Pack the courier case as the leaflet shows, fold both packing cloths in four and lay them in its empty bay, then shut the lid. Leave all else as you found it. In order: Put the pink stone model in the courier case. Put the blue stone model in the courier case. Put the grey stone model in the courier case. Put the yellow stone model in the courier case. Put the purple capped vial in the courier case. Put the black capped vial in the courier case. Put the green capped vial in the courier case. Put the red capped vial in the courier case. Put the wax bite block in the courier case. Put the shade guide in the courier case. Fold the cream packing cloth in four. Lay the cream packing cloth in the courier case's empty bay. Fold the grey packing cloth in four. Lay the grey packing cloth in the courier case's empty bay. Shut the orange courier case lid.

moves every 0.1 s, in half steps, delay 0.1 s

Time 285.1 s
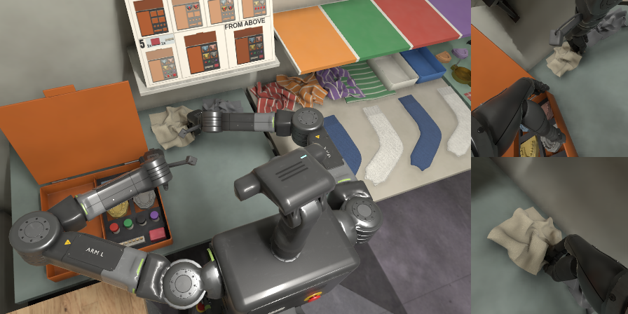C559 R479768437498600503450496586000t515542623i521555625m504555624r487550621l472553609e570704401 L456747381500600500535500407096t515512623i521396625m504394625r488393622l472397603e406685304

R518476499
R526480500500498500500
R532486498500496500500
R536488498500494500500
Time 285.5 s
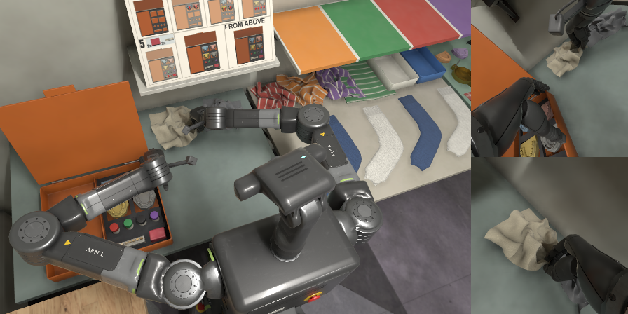C559 R483763437498600503449496586000t515542623i521555625m504555624r487550621l472553609e574701402 L456747381500600500535500407096t515512623i521396625m504394625r488393622l472397603e406685304

R538492497498494500500
R540494497498494500500
R540494497500494500500
R540492499500494500500
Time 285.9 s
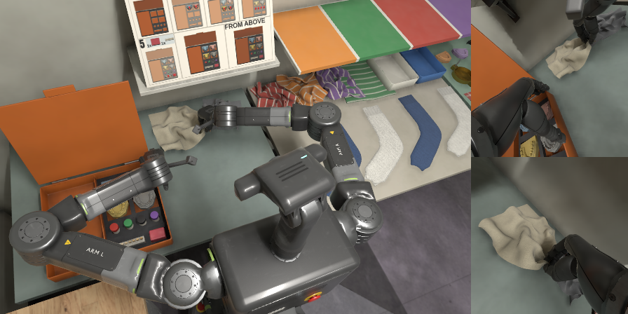C559 R491761437498600503446497584000t515542623i521555625m504555624r487550621l472553609e583700403 L456747381500600500535500407096t515512623i521396625m504394625r488393622l472397603e406685304

R538492499500494500500
R538492499498494500500
R536492498
R524494500500498500500
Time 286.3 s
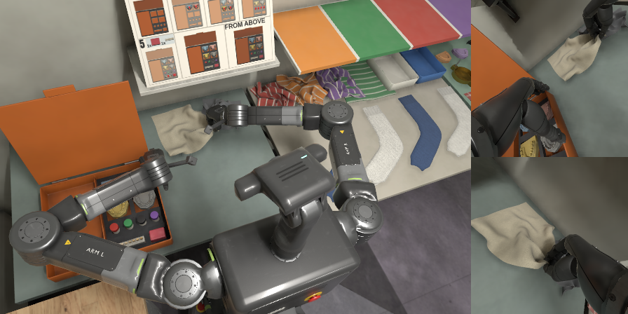C559 R498760436498600503442497581000t515542623i521555625m504555624r487550621l472553609e591699404 L456747381500600500535500407096t515512623i521396625m504394625r488393622l472397603e406685304

hold
R502498498
hold
hold
hold
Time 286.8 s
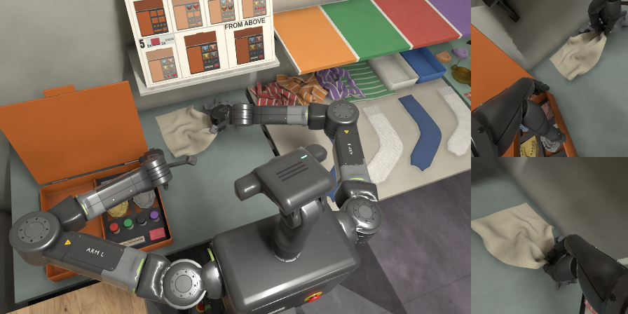C559 R501760436498600502441497581000t515542623i521555625m504555624r487550621l472553609e594698404 L456747381500600500536500407096t515512623i521396625m504394625r488393622l472397603e406685304

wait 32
R502498498500498500500 L513502521500506500500t500489502i500505501m500505500r500505500l500504502
R502498498500496500500 L523506544502512500500t500484502i500511501m500510500r500511500l500509504
L530510554502514500500t500484501i500511500m500512500r500512500l500510505
R504498500500498500500 L529510552502514502500t500488500m500512500r500511500l500511504
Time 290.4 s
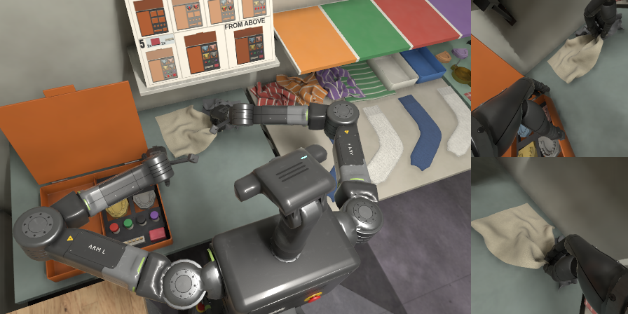C559 R501760436498600502440497580000t515542623i521555625m504555624r487550621l472553609e594698404 L458748385500600500531500405089t515504624i521402627m504398625r488398622l472402606e407685308

R502496498500496500500 L527510552502514502500t500490500i500507499m500512500r500512500l500512501
L525510550502514500500t500487500i500511500m500512500r500512500l500512501
R502498498500496500500 L519516547502512500500t500486500i500512500m500512500r500512500l500511500
R502498498500496500500 L513520545502510500500t500489500i500512500m500512500r500512500l500504500e516506533
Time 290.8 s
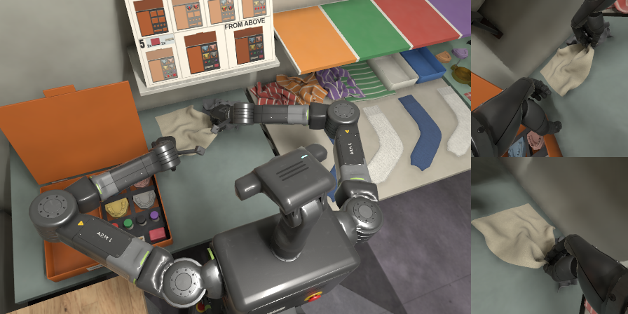C559 R501760436498600502438497579000t515542623i521555625m504555624r487550621l472553609e595698404 L463751397499600500521501402060t515489625i521413625m504414625r488413622l473418609e411687318

R502498498500496500500 L509522541502508500500t500493500i500512500m500512500r500512500l500504500e514506529
L506524536504508500500t500497499i500504499m500502499r500506500e513512523
R502498500500496500500 L504526532504508500500t500501500i500501500m500501500l500501500
L502526532502506500500t500501500i500501500m500501500r500502500l500503500
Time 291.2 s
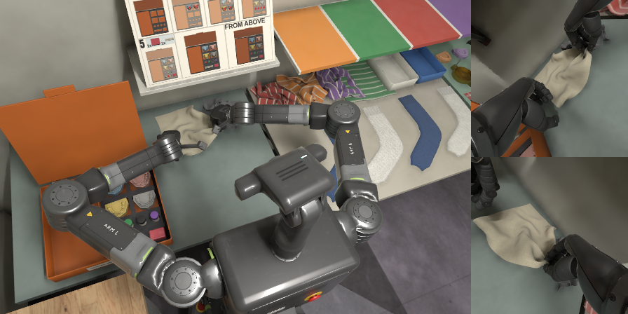C559 R502760436498600502436497577000t515542623i521555625m504555624r487550621l472553609e595698404 L465756406499600502515502401035t515478624i521427625m504427625r488427622l472424609e415689325

R502500498500496500500 L502530528502506500500t501491498i500507499m500505499r500502500l500502500
R502498498 L500530524t500499500i500501500m500502500
R502498498500498502500 L501528512502502500500t500496500i500501500m500501500
R502498498500496502500 L504526504t501490498i500505500m500503500
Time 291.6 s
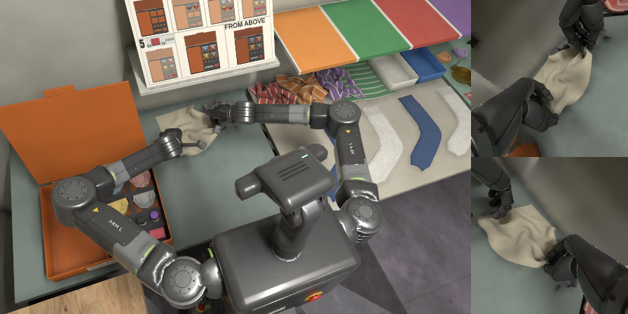C559 R502760437498600502434497575000t515542623i521555625m504555624r487550621l472553609e595698404 L465763412499600503510503401029t515473623i521430625m504429625r488429622l472426609e417692329

R502498498500496500500 L502526498t500498500i500501500m500501500
R502498498500496500500 L500526498500500500500t500504500
L498522498
R502498500500498500500 L500516498
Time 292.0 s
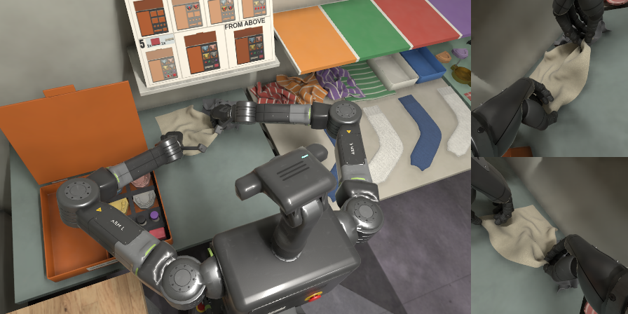C559 R502760436498600502432497573000t515542623i521555625m504555624r487550621l472553609e596698404 L465769413499600503510503401026t516471623i521431625m504430625r488429622l472426609e418696330

R502498500500496500500 L502510498e502502504
L502506498e502498504
R502496498500498500500
R500496498 Lt500500501
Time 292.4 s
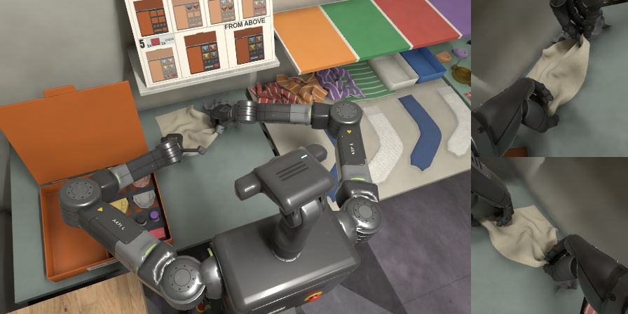C559 R502760437498600502431497572000t515542623i521555625m504555624r487550621l472553609e597698404 L465771413499600503510503401032t515477624i521430625m504429625r488429622l472426609e418697330

Lt500501501
hold
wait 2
Lt500496500i500504500m500504500r500504500l500505500
Lt500496499i500501500m500501500r500505500l500506500
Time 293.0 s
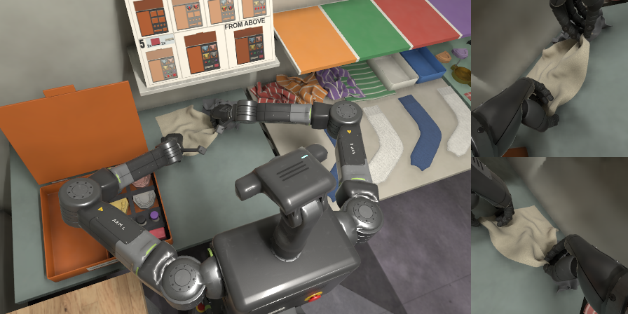C559 R502760437498600502430497572000t515542623i521555625m504555624r487550621l472553609e596698404 L465771413499600503510503401032t515477624i521430625m504429625r488429622l472426609e418697330

Lt501491499i500503500m500501500r500505500
L500504498t501489497i500504499m500501499r500504500l500504500
hold
Lt500493499m500502500r500502500
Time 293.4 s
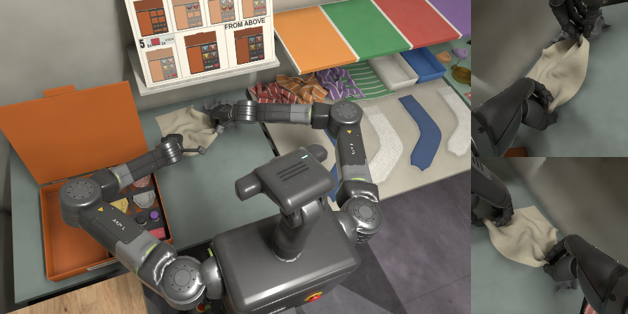C559 R502760437498600502430497572000t515542623i521555625m504555624r487550621l472553609e596698404 L465772413499600503510503401021t516469623i521434625m504432624r488435622l472433610e418697330

Lt500497500
Lm500501500
Lt500498500i500502500m500502500r500502500l501502500
hold
Lm500502500
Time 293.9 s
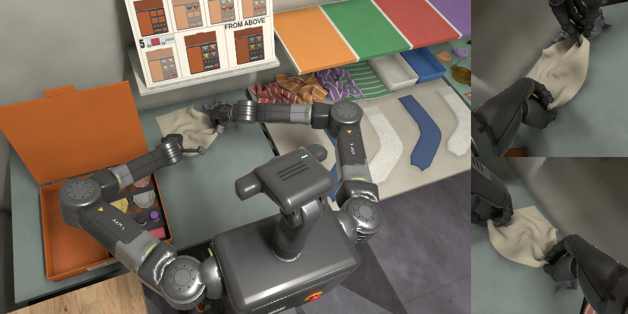C559 R502760437498600502430497572000t515542623i521555625m504555624r487550621l472553609e597698404 L465772413499600503510503401015t516464622i521436624m504433624r488436622l472434610e418697330

Lt500501500r500502500l500502500
Lt500498500i500502500m500502500
hold
Lt500497499i500502500
Lt500496499i500502500m500502500r500501500l500501500
Li500502500m500502500
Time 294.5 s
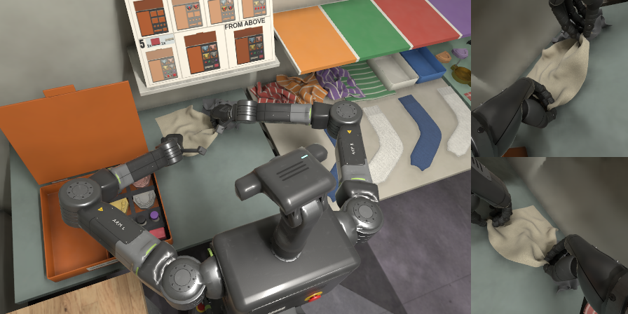C559 R502760437498600502430497572000t515542623i521555625m504555624r487550621l472553609e596698404 L465772413499600503510503401011t516464623i521438624m504436624r488439622l473437609e418697330

Lr500501500l500501500
Li500502500m500502500r500501500l500501500
Lt500497500r500502500l500502500
Lm500502500
Lt500497499i500502499m500502500
Lt500496499i500503499m500503500r500501500l500501500
Lr500501500l500501500
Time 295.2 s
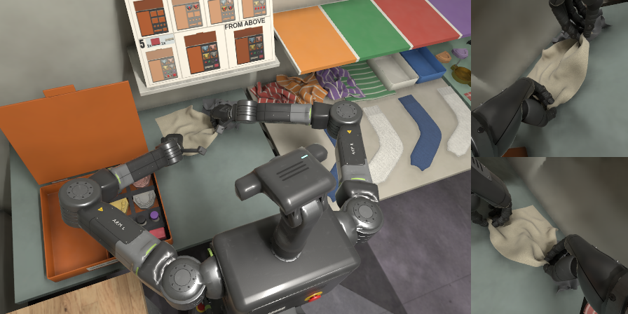C559 R502760437498600502430497572000t515542623i521555625m504555624r487550621l472553609e596698404 L465772413499600503510503401007t516461622i521440624m504438625r488442622l472440609e418697330

hold
Lr500501500
Li500502500l500501500
Lt499498499
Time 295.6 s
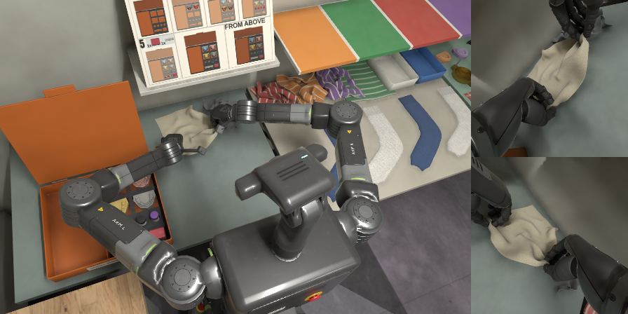C559 R502760437498600502430497572000t515542623i521555625m504555624r487550621l472553609e596698404 L465772413499600503510503401004t517459622i521441624m504440625r488443622l472441609e418697330

Lt499497499i500503500r500501500
Ll500501500
Lm500502499
Lm500502500r500501500
hold
L500498498i500503499
L500496498t500496499l500501500
L500492498
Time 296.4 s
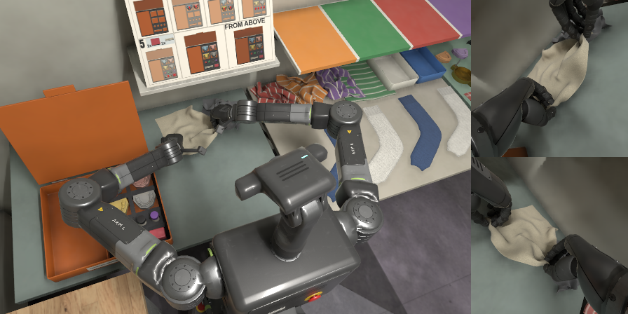C559 R502760437498600502430497572000t515542623i521555625m504555624r487550621l472553609e596698404 L465772413499600503510503401003t516459622i521442625m504441625r488445622l472442609e418697330

L502488498
L502484498m500502499r500501500
L502480498t500496499i500503499
L500478496
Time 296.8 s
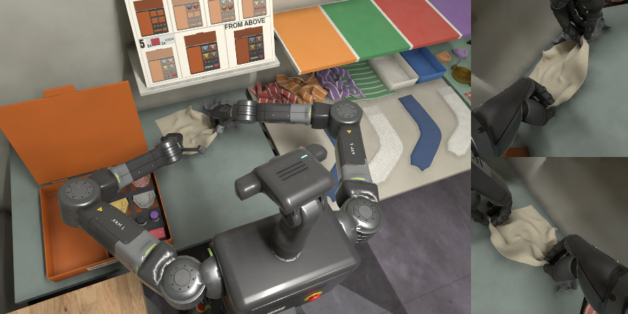C559 R502760437498600502430497572000t515542623i521555625m504555624r487550621l472553609e597698404 L465770413499600503510503401002t516459622i521443624m504441625r488445622l472443609e418696330

L500480496m500501500
L500480494
L500480494
L500486496l500501500
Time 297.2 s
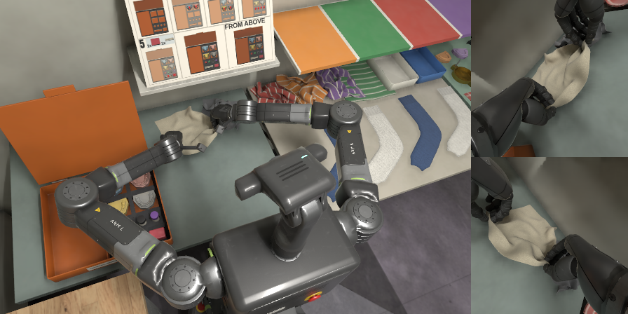C559 R502760437498600502430497572000t515542623i521555625m504555624r487550621l472553609e597698404 L465766412499600503510503401001t516459623i521443624m504442625r488446622l472443609e417694329

hold
Lm500502499
hold
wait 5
R511492489502502500500 L507488490
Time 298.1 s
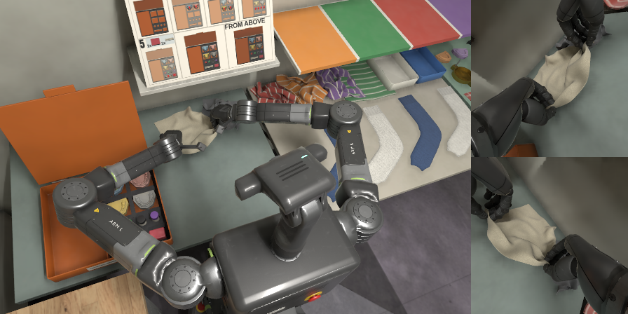C559 R502760437498600502430497572000t515542623i521555625m504555624r487550621l472553609e597698404 L465765412499600503510503401001t516459623i521443624m504442624r488446622l472444609e417694328

R524486478 L513478485
R530484472500504500500 L517470483
R530484472 L517470481
R530484472500504500500 L515470481e498480496
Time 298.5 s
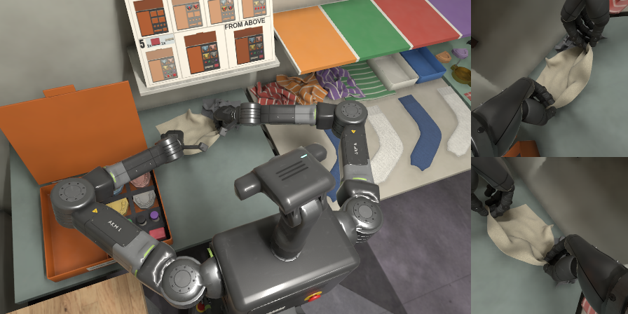C559 R505758433498600502432497573000t515542623i521555625m504555624r487550621l472553609e601697403 L467761410499600503510503401001t516459623i521443624m504442624r488446622l472444609e416692328

R530484474500504500500 L513470483m500501500
R528480474500504500500 L515466483
R526476474500504500500 L517462485
R524470474500504500500 L517460487r500501500
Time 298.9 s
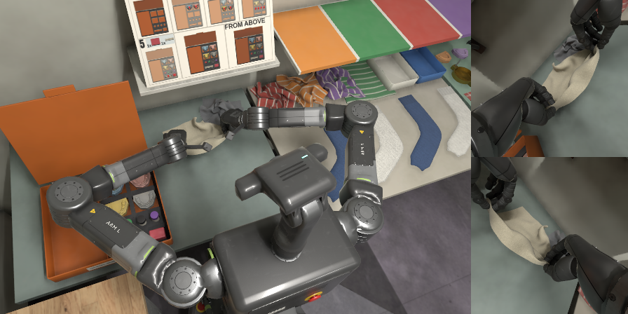C559 R512755428498600503434497575000t515542623i521555625m504555624r487550621l472553609e607695402 L470755406499600503510503401001t515459623i521443624m504442625r488446622l472444609e416688327

R522464475498504500500 L517460485
R522460477498504498500 L517460485
R524460478500506498500 L517460485
R524460476500506500500i500494498 L517462485e504472500
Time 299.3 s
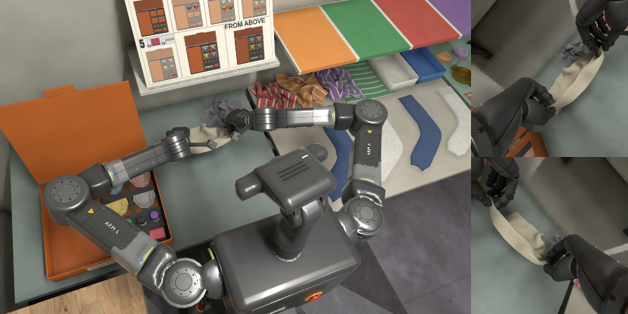C559 R516748423498600502436497577000t515542623i521555625m504555624r487550621l472553609e612692401 L473747403499600503510503401001t515459623i521443624m504442625r488447622l472444609e416685326

R522460477 L517462483t501496499e502474498
R520460477500504500500 L513460485e504476498
R517458479 L509462487i500504499e504482498
R511456483500502500500 L507460490
